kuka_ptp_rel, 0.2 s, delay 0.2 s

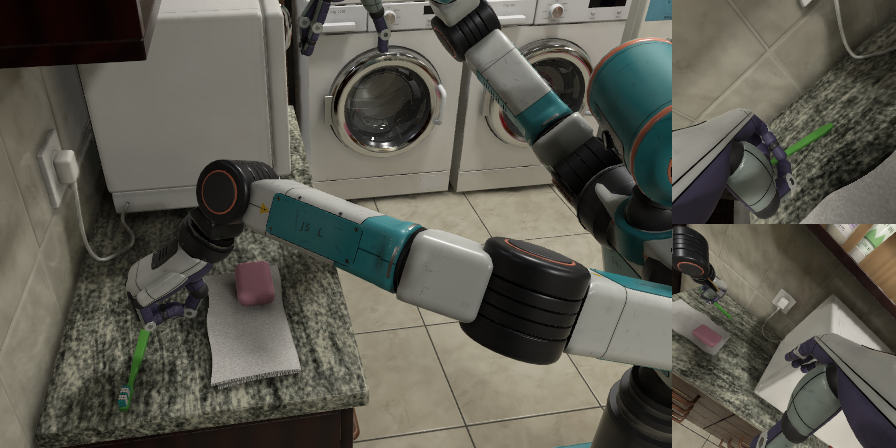R joints 158 53 -83 90 98 -106 38, 519 -274 296, 0 0 -100, 100 0 0, 93, tips 15 -10 122, 21 103 119, 4 105 123, -13 105 119, -28 101 98. L joints 132 8 -109 53 91 -65 48, 794 5 45, 0 0 -100, -100 0 0, 0, tips 18 -41 104, 20 -54 103, 6 -36 86, -9 -31 79, -18 -32 70. Torso joints 113. Camera 679 613 592, -13 -82 -56, -99 16 0

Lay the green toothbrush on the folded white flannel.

L: PTP_REL {A1 -1.50, A2 -0.59, A3 0.69, A4 -2.76, A5 0.19, A6 0.98, A7 -3.34}
L: SET_thumb({thumb_x -0.1, thumb_y 6.8, thumb_z 1.3})
L: SET_index({index_x -1.1, index_y -6.5, index_z 1.6})
